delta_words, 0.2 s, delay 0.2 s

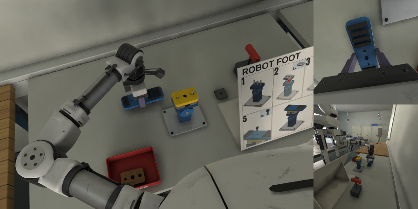R -118 741 467, 0 100 0, 29 0 -96, 56. Base. Camera 785, -7 86 50, 100 8 0

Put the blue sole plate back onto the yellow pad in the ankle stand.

R up 20 tipaway 0 close 10 B500500500
